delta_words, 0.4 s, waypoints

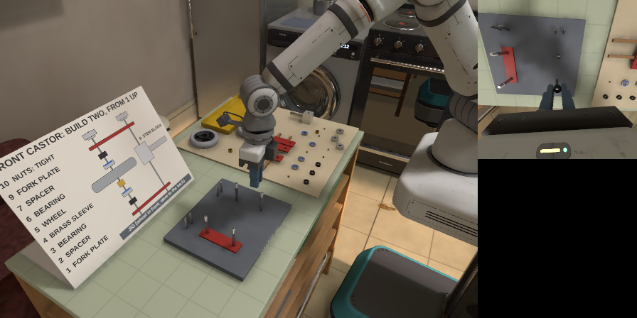R 39 541 654, 0 100 0, 38 0 92, 15. Camera 1453, 0 59 81, 100 1 0

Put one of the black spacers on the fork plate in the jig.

R left 56 down 15 near 126 cw 8 close 8
